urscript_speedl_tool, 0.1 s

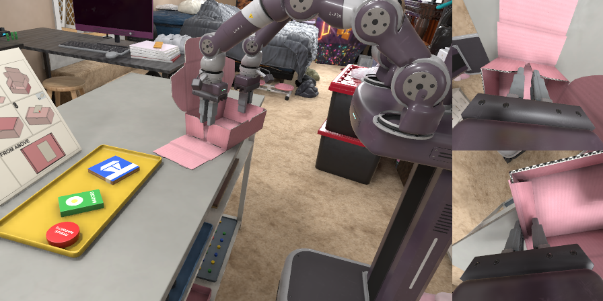R 106 425 1125, -1 100 -1, -56 -1 -83, 21. L -19 402 938, -1 100 0, -83 -1 56, 18. Base. Camera 1283, 5 47 88, 100 -10 0

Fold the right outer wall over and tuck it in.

speedl(in_tool([0.001, -0.010, -0.006, 0.00, 0.00, 0.00]), a=5) # right
rq_move(211) # right
speedl(in_tool([0.000, 0.000, 0.000, 0.00, 0.00, 0.00]), a=5) # left
rq_move(203) # left
set_base([0.000, 0.000, 0.00])
